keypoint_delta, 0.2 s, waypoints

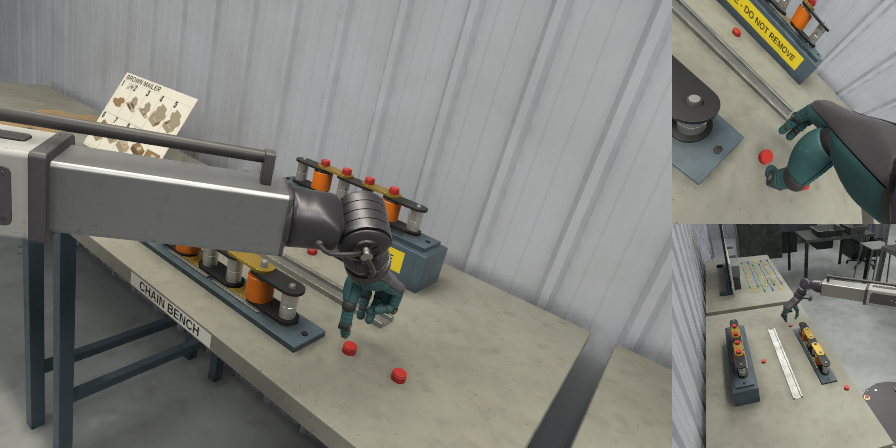R 120 402 659, -1 100 0, 52 1 85, 51, tips 15 15 122, 24 81 123, 6 80 122, -9 32 78, -18 32 70. Base. Camera 1311, 7 35 94, 98 -21 0

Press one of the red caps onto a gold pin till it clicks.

R501502499495500496502500506t500497500i500502500m500502501r500500501l500500501 B500500500
